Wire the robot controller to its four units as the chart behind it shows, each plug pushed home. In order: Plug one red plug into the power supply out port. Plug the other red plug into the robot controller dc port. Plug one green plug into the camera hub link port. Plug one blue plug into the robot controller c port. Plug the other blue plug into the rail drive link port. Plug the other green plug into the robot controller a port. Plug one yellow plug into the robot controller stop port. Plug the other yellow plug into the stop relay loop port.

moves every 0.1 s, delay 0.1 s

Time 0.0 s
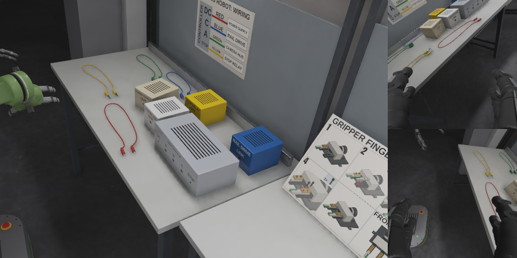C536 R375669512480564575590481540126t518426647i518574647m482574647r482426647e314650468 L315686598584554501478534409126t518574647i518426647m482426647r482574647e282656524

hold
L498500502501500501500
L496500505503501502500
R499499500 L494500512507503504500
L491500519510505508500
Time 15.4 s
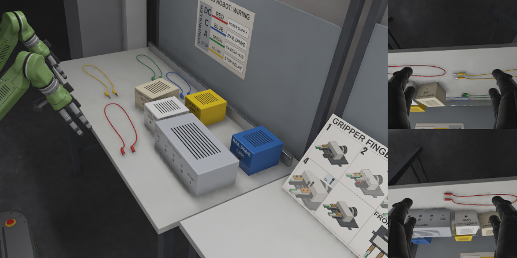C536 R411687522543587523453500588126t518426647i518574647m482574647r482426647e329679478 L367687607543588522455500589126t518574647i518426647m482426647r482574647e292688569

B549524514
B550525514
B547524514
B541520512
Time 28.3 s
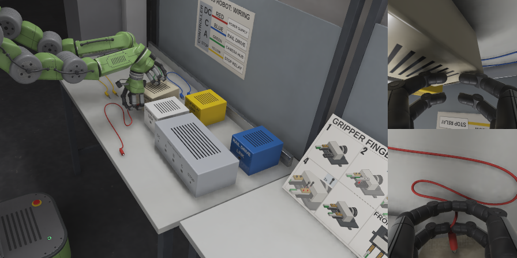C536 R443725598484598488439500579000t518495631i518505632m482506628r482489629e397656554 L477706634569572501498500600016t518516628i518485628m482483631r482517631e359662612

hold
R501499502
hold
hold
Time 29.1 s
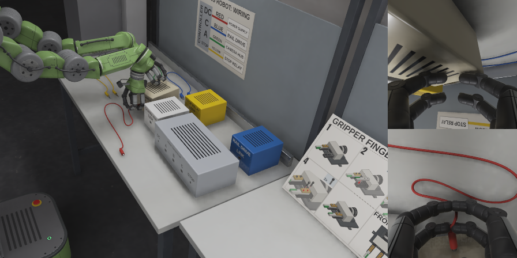C536 R444725599484598488439500579000t518495631i518505632m482506628r482489629e397655555 L477706634569572502498500600016t518516628i518485628m482483631r482517631e360662612

R506498507
hold
hold
hold
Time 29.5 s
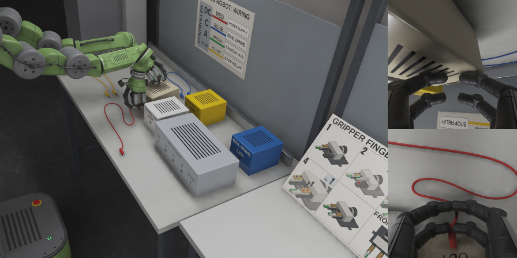C536 R445725600484598488439500579000t518495631i518505632m482506629r482489629e399653556 L477706634569572502498500600015t518517628i518485628m482483631r482517631e360662612

hold
R501500501
R500501499
R499501499
hold
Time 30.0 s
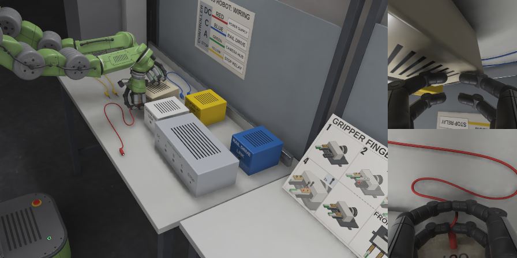C536 R445725599484598488439500579000t518495631i518505632m482506628r482489629e398654556 L477706634569572501498500600016t518516628i518485628m482483631r482517631e359662612

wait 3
Ri500474479
Rt500510491i500482485m500486490r500516490
Rt500498497i500498495m500500498r500504497
Rt500489500i500510499m500510502r500496501
Rt500489501i500512500m500511502r500494502
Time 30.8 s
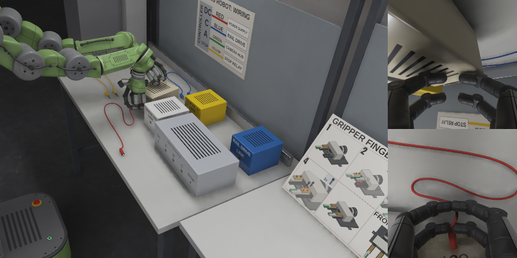C536 R445725599484598488439500579000t518493629i518505630m482508629r482489629e398654556 L477706634569572501498500600016t518516628i518485628m482483631r482517631e359662612

R500500501m500510502r500494502
hold
Rm500501500r500499500
Rm500499500
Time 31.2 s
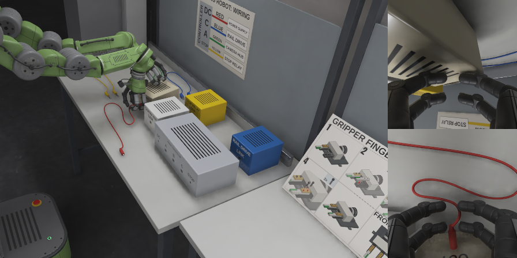C536 R445725599484598488439500579016t518484631i518516631m482518631r482483631e398654556 L477706634569572501498500600016t518516628i518485628m482483631r482517631e359662612

hold
hold
hold
R500496500
R500491500500501499500t500498500i500503500m500503500r500498500
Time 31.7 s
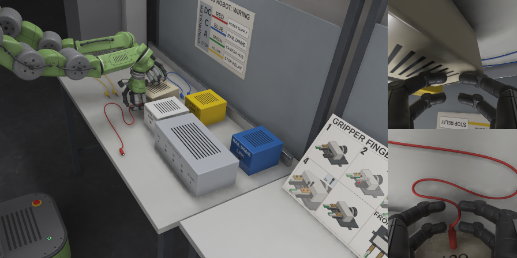C536 R445725599484598488439500579017t518483631i518516631m482517631r482483631e398654556 L477706634569572501498500600016t518516628i518485628m482483631r482517631e359662612

R498486499501503498500t500494500i500507500m500506500r500494500 L494515499
R495484497502506496500i500506500e489512490 L493508499
R493485495505512492500 L494496499500500502500
R489486493507518488500 L495483499502499503500
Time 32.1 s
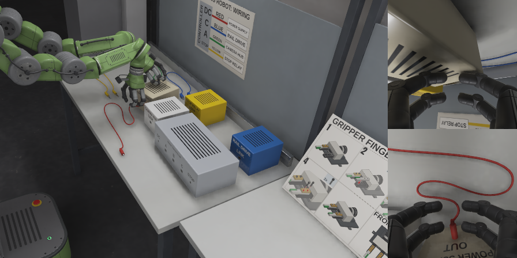C536 R444719599489599492445501583028t518478631i518522631m482522631r482478631e395656553 L476706634568573501498500600016t518516629i518485629m482483631r482517631e359662612

R485484490510523487500 L497473499505498506500
R483482489513526487500 L497472499507497509500t500501501i500499500m500499500r500501500
R484481489514527488500 L497480499507497509500i500499500
R485481490515528490500 L498488500505498507500
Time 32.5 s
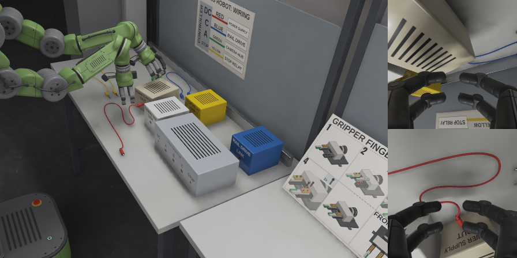C536 R439711596509599510477493597030t518477631i518523631m482523631r482477631e380668540 L475697634560580509495492600019t518518630i518483630m482483631r482517631e362659611

R486480491515528493500
R486480491515528495500 L499498501
R486479491515527497500
R487479491515526499500 L498499500
